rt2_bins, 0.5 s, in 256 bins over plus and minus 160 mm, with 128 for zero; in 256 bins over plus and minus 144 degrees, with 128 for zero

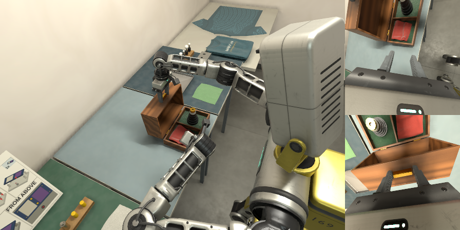R 604 -258 215, 3 0 -100, -2 100 0, 54. L 370 -65 195, 43 -44 -79, -88 -2 -47, 44. Base. Camera 159 388 910, 36 -58 -73, -88 -47 -6

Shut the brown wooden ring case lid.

0 127 128 127 128 128 128 148 128 128 128 128 128 128 152 128 128 128
